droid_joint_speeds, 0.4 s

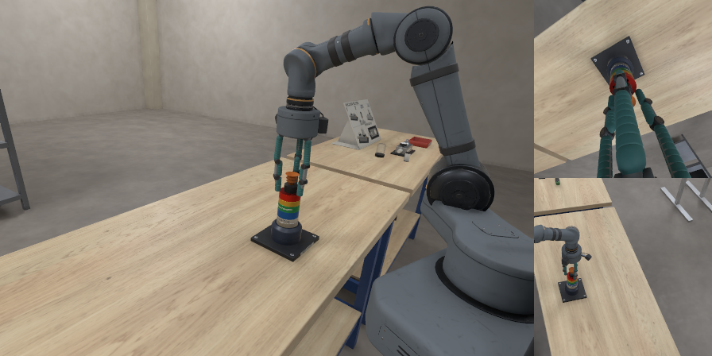R joints 35 -65 18 95 -23 79 150, 494 87 1028, 1 0 -100, -62 79 -1, 52. Torso joints 744. Base. Camera -79 516 1323, 79 -49 -36, -50 -86 7

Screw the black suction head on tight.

[-0.01, 0.02, -0.01, -0.02, -0.02, 0.04, -0.02, 0.56, 0.000, 0.000, 0.000, 0.000]
